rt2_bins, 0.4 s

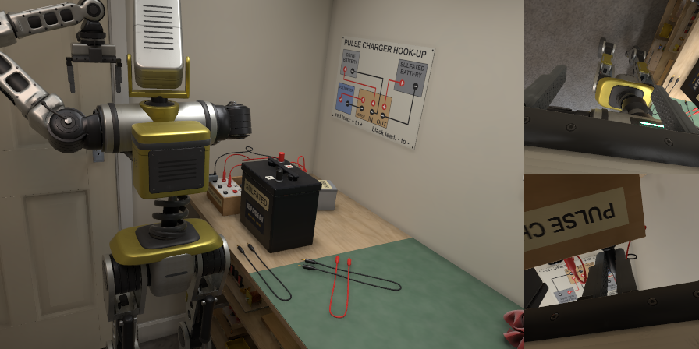R 474 -329 104, 14 -99 -8, 99 14 0, 11. L 229 132 517, 0 0 -100, 0 -100 0, 110. Base. Camera -1066 282 754, 82 -45 -35, -45 -89 7

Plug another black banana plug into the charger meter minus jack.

0 128 128 135 128 128 128 255 128 128 128 128 128 128 0 128 128 128
